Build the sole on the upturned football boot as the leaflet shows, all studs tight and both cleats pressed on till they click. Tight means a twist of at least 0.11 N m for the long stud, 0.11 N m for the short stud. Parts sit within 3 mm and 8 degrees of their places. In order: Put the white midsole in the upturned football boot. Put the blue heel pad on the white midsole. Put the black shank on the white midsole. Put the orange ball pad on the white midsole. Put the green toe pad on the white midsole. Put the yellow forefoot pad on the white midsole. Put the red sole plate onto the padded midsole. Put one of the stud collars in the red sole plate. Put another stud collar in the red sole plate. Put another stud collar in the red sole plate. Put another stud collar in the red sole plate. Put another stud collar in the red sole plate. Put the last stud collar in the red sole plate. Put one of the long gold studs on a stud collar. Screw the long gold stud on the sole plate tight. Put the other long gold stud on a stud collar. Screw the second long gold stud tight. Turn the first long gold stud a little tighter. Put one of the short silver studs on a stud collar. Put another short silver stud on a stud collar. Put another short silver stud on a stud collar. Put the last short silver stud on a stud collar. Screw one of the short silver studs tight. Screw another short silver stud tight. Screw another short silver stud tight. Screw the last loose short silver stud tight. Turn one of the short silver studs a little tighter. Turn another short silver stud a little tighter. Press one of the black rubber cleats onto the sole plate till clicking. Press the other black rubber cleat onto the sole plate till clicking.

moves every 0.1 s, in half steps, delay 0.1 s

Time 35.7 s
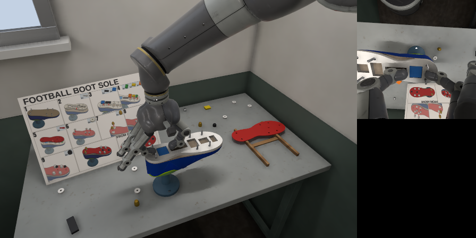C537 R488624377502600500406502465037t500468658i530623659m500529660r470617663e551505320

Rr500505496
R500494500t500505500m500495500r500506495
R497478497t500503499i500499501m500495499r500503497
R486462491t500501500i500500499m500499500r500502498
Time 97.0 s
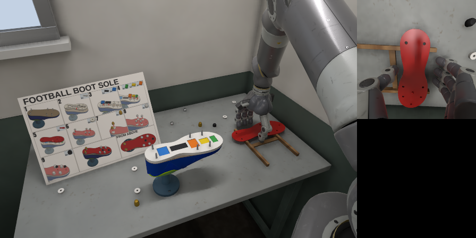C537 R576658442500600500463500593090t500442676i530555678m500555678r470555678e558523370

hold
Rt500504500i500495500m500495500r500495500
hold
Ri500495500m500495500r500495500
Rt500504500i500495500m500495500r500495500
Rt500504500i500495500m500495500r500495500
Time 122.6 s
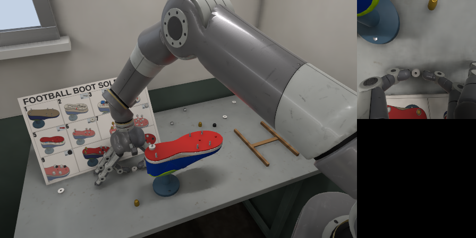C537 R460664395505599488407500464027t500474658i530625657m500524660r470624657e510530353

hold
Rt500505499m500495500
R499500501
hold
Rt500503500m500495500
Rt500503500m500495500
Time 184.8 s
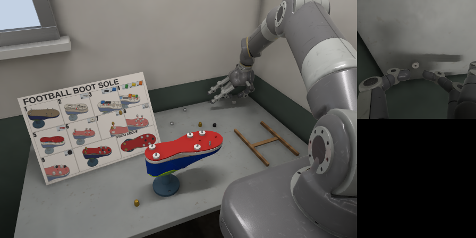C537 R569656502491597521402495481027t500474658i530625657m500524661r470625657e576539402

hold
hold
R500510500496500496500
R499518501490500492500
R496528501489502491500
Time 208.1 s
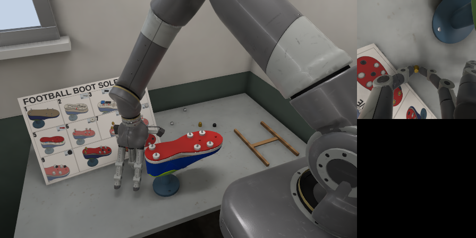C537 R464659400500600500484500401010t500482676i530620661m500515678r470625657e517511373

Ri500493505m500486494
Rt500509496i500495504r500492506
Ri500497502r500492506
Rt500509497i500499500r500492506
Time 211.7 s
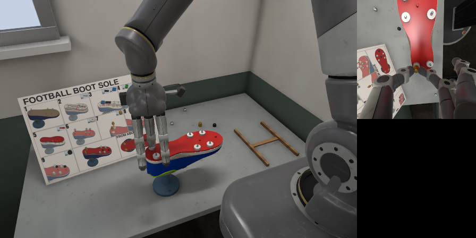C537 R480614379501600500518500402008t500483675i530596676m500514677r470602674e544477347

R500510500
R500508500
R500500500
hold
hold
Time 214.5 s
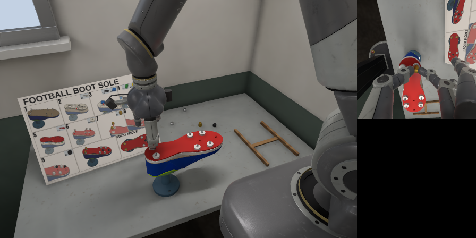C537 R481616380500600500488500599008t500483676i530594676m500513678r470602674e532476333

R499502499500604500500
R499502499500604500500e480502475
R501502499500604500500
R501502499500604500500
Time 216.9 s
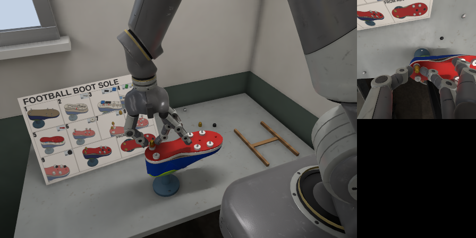C537 R480616379500600500597500524016t500480676i530595676m500519678r470602673e524477325

R501500501500394500500i500510494r500508495
R500500500500396500500i500516490r500513491
R500500500500396500500t500499500i500516490r500514490
R499500501500394500500i500514490r500511491
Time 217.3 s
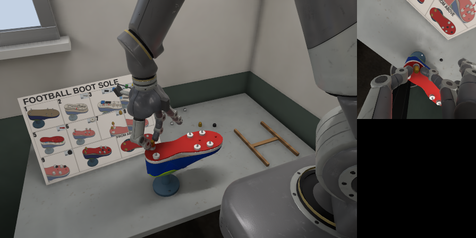C537 R480616379500600500549500587018t500479676i530607670m500520678r470612668e528476329

R499500501500394500500i500510492
R500500500499396499500i500507494r500505496
R500500500499396499500i500505496
R500500500499394501500r500504496
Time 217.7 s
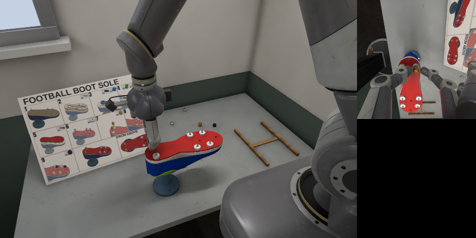C537 R480616379500600500461500592018t500478676i530623659m500520678r470622660e532476334

R500500500499394501500
R501500499500396500500
R501500499500396500500
R500502500500394500500
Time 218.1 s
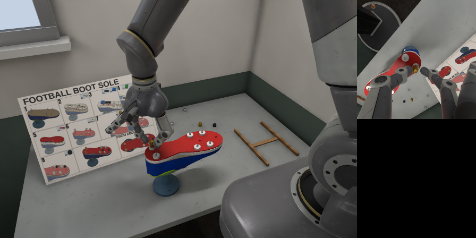C537 R480616379500600500406500535018t500478676i530625657m500520678r470624657e535476338

R500502500500394500500
R500500497500396500500
R500500497500396500500
R500500500500394500500e508502512
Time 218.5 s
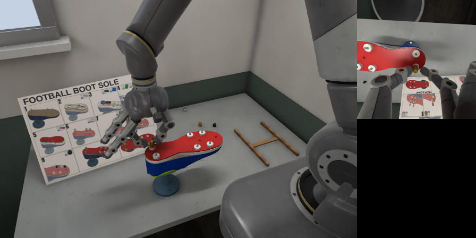C537 R480616379500600500410500456019t500478676i530625657m500520678r470625657e538476342

R501500501500394500500
R500500500500396500500
R503500500500396500500
R501500501500396500500
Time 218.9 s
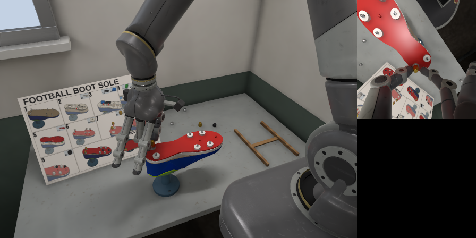C537 R480616379500600500470500405019t500478676i530625657m500520678r470625657e541477345

R500500500500402500500
R500500500500440500500
R500500500500480500500
hold
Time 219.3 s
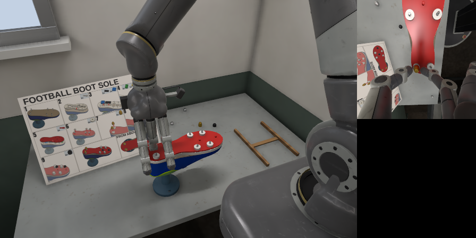C537 R480616379500600500527500404019t500478676i530625657m500520678r470625657e544478349

hold
Rt500504500m500495500
hold
Rt500504500m500494500
Rt500504500m500498499
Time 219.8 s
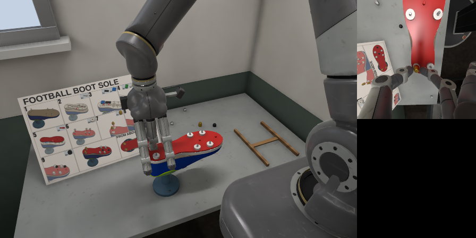C537 R480616379500600500527500404014t500480676i530625657m500517678r470625657e544478349

Rt500501500m500496499
R501500499500502500500t500504498i500498502m500491496r500496503
R501500499500506500500t500508497i500493506m500485494r500493506
R500498500500518500500t500509496i500491508m500485494r500492506
R501498501500536500500t500510496i500491507r500492506
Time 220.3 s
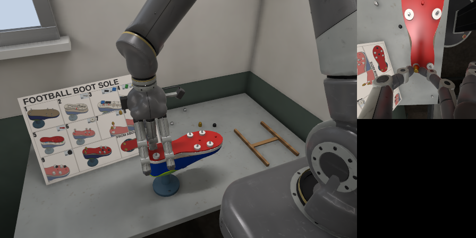C537 R480616379500600500525500403010t500482676i530623659m500514678r470621659e544478349

R501500501500566500500i500492506r500492506
R500500500500592500500i500493505r500492505
R500498500500604500500i500497502r500492505
R500498500500606500500r500492505
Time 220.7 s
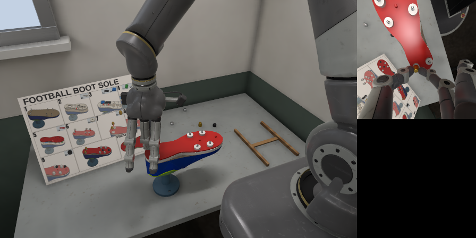C537 R480616379500600500478500403009t500482675i530609670m500514678r470612667e542477346

R500500500500606500500i500501499r500492504
R500498500500606500500r500493504
R499498499500606500500r500493504
R499500499500606500500
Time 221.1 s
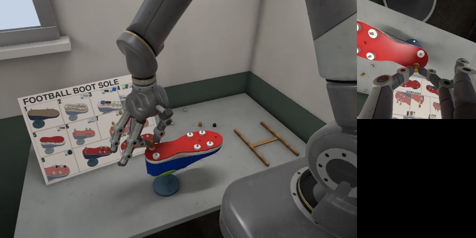C537 R480616380500600500419500441008t500482675i530605672m500514678r470603671e538476342

R499500499500606500500r500495503
R499500496500606500500
R497500497500606500500
R499500499500606500500
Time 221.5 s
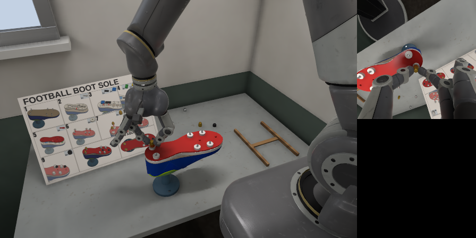C537 R481616380500600500404500528008t500482676i530603674m500513678r470596675e535476339

R497500497500606500500
R497500497499606501500
R496500498499604501500
R496500498500604500500
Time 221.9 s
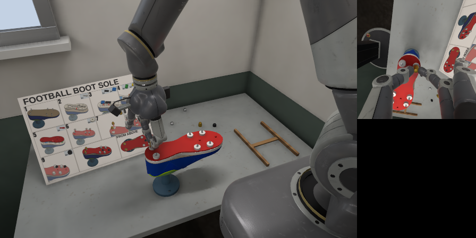C537 R481616380500600500455500589008t500482676i530603674m500513678r470596676e533476335

R496498498500606500500
R496498498500606500500
R496500498500606500500e479502473
R494500500501606501500
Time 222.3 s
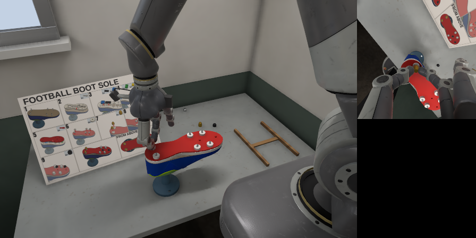C537 R481616380500600499525501597008t500482675i530603674m500514678r470596676e530476331

R494500500503606500500
R496500501500606500500
R496500501500606500500
R497500503500604500500
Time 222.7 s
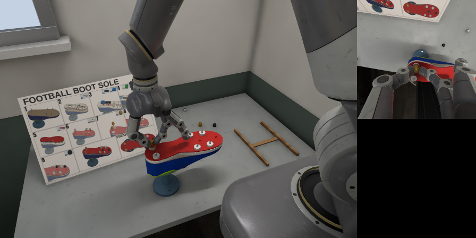C537 R481616379500600500592500539008t500483675i530603674m500514678r470596676e525477326

R497500503501604499500
R499500501501606499500
R499500501501606501500
R499500501501598501500
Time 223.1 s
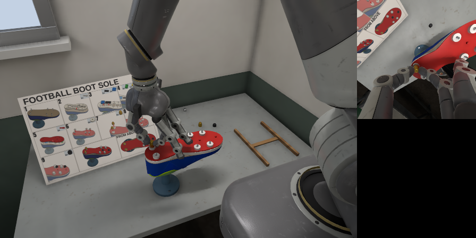C537 R481616379500600500592500460008t500483675i530603674m500514678r470596676e520478320

R499500501500560500500
R499500501501520499500
hold
hold
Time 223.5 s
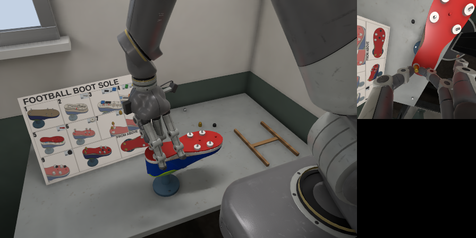C537 R480616379500600500563500422008t500483675i530603674m500514678r470596676e517480317

R501500501500480500500t500506497i500504498m500489496r500499500
R503500503500456500500t500502499i500502499m500496499
R503500503500428500500t500499500i500499500m500501500r500501500
R503500503500404500500t500498500i500498501m500502500r500501500
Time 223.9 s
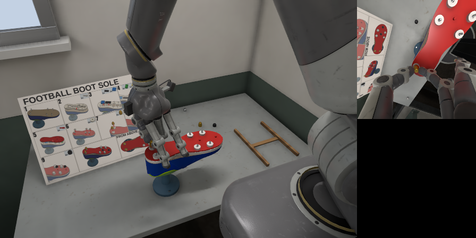C537 R481616379500600500575500433009t500483675i530605672m500515678r470595676e518479318

R503500503500394500500t500497500m500503500
R501500501500394500500
R499500499500394500500t500498500i500503498m500502500r500503498
R497500500499394501500i500504498r500505497
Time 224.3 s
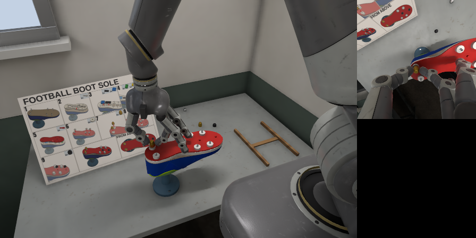C537 R481616380500600501600500494014t500480675i530603673m500517678r470596676e523477323

R499500501499394501500i500512492r500516491
R501500501500396500500i500513491m500501500r500520488
R500498500500396500500i500514490r500519487
R500498500500394500500i500510491r500513490
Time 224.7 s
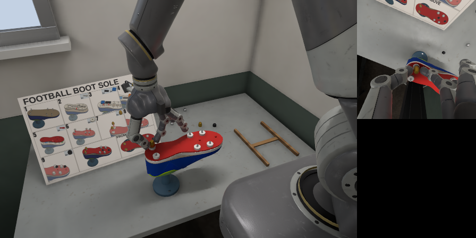C537 R480616380500600500566500575017t500479675i530613667m500519678r470610668e527476328

R501500501500394500500i500506495r500508494
R500500500499396499500i500505496r500505496
R499500499499396499500
R499500499500394500500i500504496
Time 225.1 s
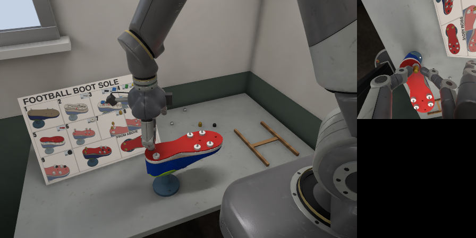C537 R480616380500600500491500600017t500479675i530621661m500519678r470624658e531476333

R500500500500394500500
R500500500500396500500i500503497
R499500499500396500500i500505496
R501500499499394499500
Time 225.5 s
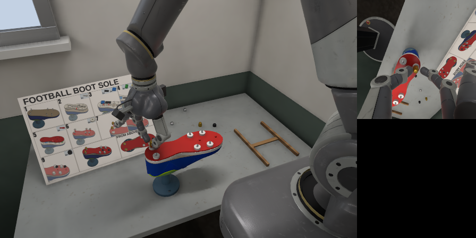C537 R480616379500600500421500562017t500479675i530621660m500519678r470624657e534476337

R501500499499394499500t500499501i500503497
R500500500499396501500
R500500500500396500500
R501500499500396500500
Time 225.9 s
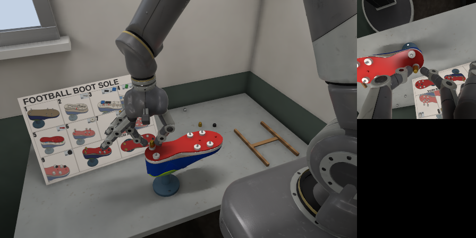C537 R480616379501600500400501495018t500478676i530625657m500519678r470624657e537476341

R501500499500394500500
R500500500500394500500
R500500500500396500500
R501500501500396500500e511502515
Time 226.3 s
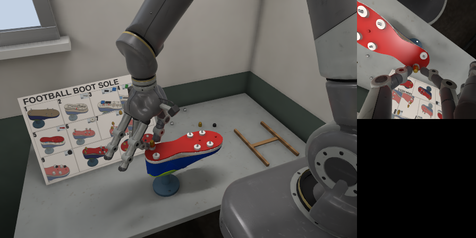C537 R480616379500600500435500424019t500478676i530625657m500519678r470624657e540477345

R501500501500394500500
R500500500500402500500
R500500500500440500500
hold
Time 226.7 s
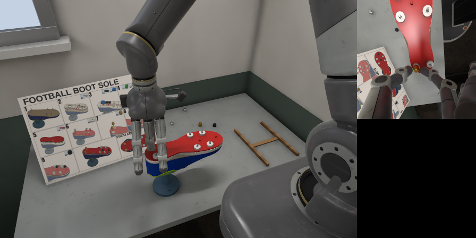C537 R480616379500600500518500402019t500478676i530625657m500519678r470624657e543477348

hold
hold
Rt500505500m500495500
R501500501500500500500t500506500m500494500
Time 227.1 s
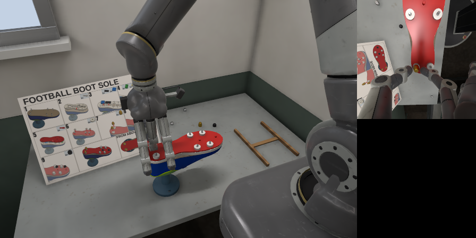C537 R480616379500600500527500404019t500478676i530625657m500519678r470624657e544477349

Rt500506500
R500500500t500506499m500499499
Rt500504498i500499501m500494497r500499501
Rt500507497i500493506m500488495r500494505
Rt500509495m500483493r500493506
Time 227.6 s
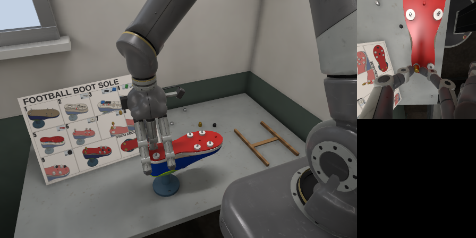C537 R480616379500600501527500404011t500482677i530625657m500517679r470624657e544477349

R501500499500502500500t500509496i500492506r500492506
R500500500500506500500i500492506r500492506
R500498500500518500500t500510496i500492506m500485494r500492506
R500498500500536500500i500492505r500492505
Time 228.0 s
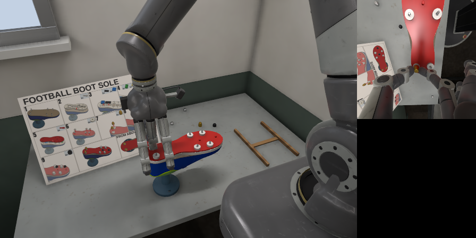C537 R480616379500600500526500403009t500483676i530617663m500515678r470617664e544477349

R500500500500566500500i500492505r500492505
R500500500500592500500i500492505r500492505
R499500499500604500500i500492505r500492505
R497500500500606500500i500492505r500492505
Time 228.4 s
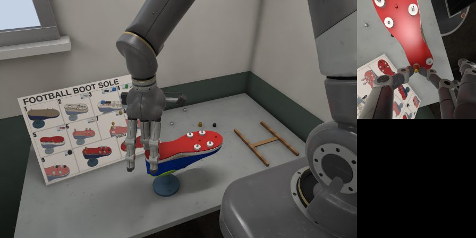C537 R480616379500600500477500403009t500483676i530606670m500514678r470606671e542477346

R499500499500606500500i500493504r500494503
R499500499500606500500
R499500499500606500500
R499500499500606500500i500499500m500487495r500498501
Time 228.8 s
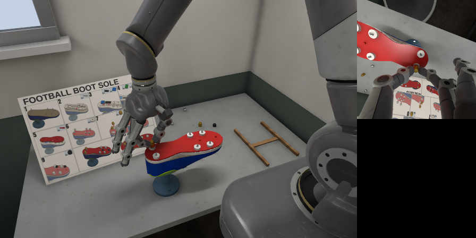C537 R480616380500600500413500450008t500482676i530598675m500514678r470598675e538476343

R497500500500606500500
R497500500500604500500
R499500499500604500500i500498501r500498500
R499500499500606500500
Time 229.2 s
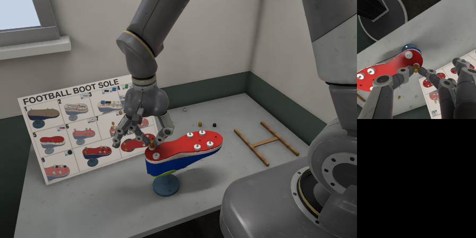C537 R481616380501600500404501528008t500482676i530597676m500514678r470596676e535476339

R497500500501606501500
R497500500501606501500
R497500500500606500500
R497500500500606500500
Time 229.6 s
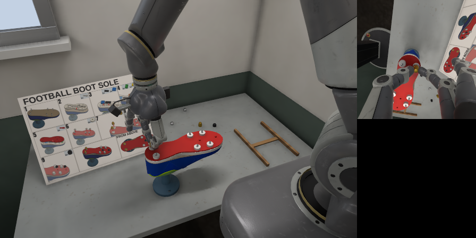C537 R481616380500600500455500589009t500482676i530595677m500514678r470594676e532476335

R496500498500606500500
R496500498501606501500e480502475
R496500501501604501500
R496500501500604500500
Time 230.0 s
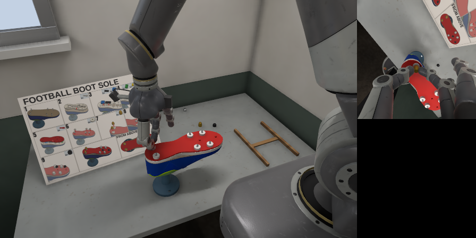C537 R481616379500600499525501597008t500482676i530595677m500514678r470594676e529476331

R497500500500606500500
R497500500501606501500
R497500500501606501500
R499500501500606500500
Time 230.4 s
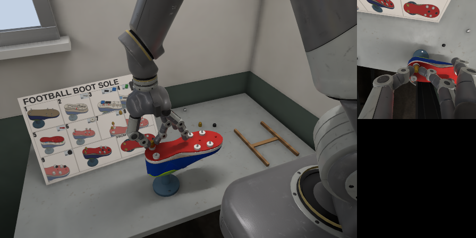C537 R481616379499600500592501540008t500483676i530595677m500515678r470594676e525477326

R499500501500606500500
R499500501501606499500
R500500500500606500500
R500500500500598500500
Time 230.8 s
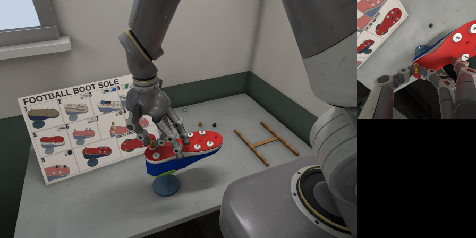C537 R481616379499600500595501470008t500483676i530595677m500515678r470594676e521478321

R500500500500560500500
hold
R501500501500502500500
hold
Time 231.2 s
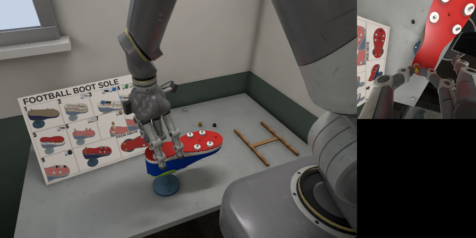C537 R481616379500600500563500423008t500483676i530595677m500515678r470594676e517480317

R500500500500496500500t500507498m500489496
R501500501500480500500t500502499m500496499
R503500500500458500500t500499500m500501500
R501500501500430500500t500498500m500502500
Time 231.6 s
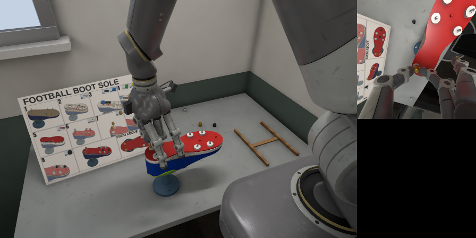C537 R481616379500600500568500427009t500483676i530595677m500515678r470594676e518479318

R501500501500406500500t500497500m500503500
R500500500500396500500t500497500m500503500
R500500500500394500500i500502499m500503500r500502499
R500500500500394500500i500512493r500513494
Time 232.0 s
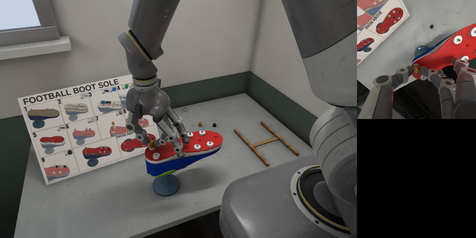C537 R481616379500600500599500483015t500480676i530595677m500518678r470594676e522478322

R500500503500394500500i500517491m500501500r500520489
R501500501500394500500i500522486
R500500500499396501500i500517488r500516489
R500500500499396501500i500512491r500512491
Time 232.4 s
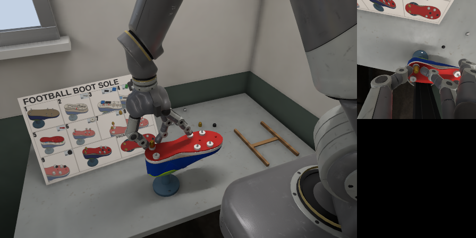C537 R481616380500600500580500561018t500479676i530611668m500520678r470611667e526476327

R499498501500394500500i500507494r500509493
R500498500500394500500i500504496
R500500500500396500500i500502498r500502498
R500500500500396500500
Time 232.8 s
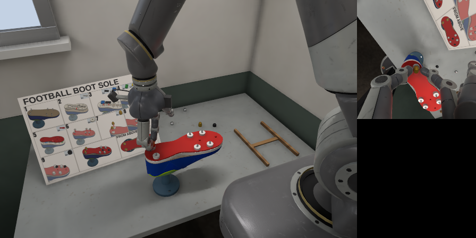C537 R480616380500600500521500598018t500479676i530623659m500520678r470623658e530476332

R500500500500394500500
R500500500499394499500r500503497
R500500500499396499500
R499500499500396500500
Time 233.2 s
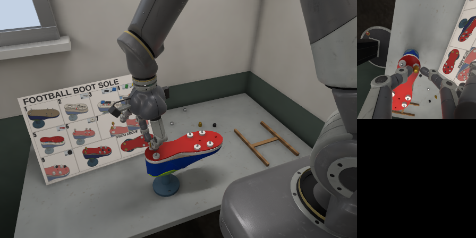C537 R480616379500600500435500576018t500479676i530624657m500520678r470622660e533476336

R501500499500394500500
R501500499500396500500
R501500499500396500500
R500500500499394499500
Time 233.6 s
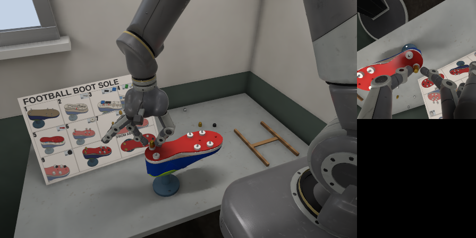C537 R480616379500600500401500515018t500478676i530624657m500520678r470622660e536476340

R500500500499394499500e509504513
R500500500500396500500
R500500497500396500500
R501498499500396500500
